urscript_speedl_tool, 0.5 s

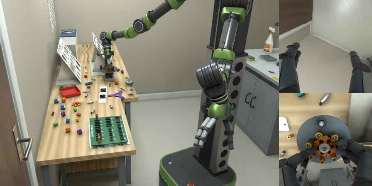R -239 754 2021, 0 100 4, -22 -4 97, 46, tips 0 -32 129, 12 32 132, -12 31 131. L 264 560 765, -15 88 -46, 87 33 35, 126, tips 0 75 145, 12 -74 147, -12 -74 147. Base. Camera 1654, 0 43 90, 100 -1 0

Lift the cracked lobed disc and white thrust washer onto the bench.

speedl(in_tool([-0.001, 0.001, -0.005, 0.00, 0.00, 0.00]), a=5) # right
rq_move(200) # right
set_thumb([0.000, 0.004, -0.001]) # right
set_index([0.000, 0.000, 0.000]) # right
set_middle([0.000, -0.003, 0.000]) # right
speedl(in_tool([-0.002, -0.003, -0.005, 0.00, 0.00, 0.00]), a=5) # left
rq_move(0) # left
set_thumb([0.000, 0.000, 0.000]) # left
set_index([0.000, 0.000, 0.000]) # left
set_middle([0.000, 0.000, 0.000]) # left
set_base([0.000, 0.000, 0.000])
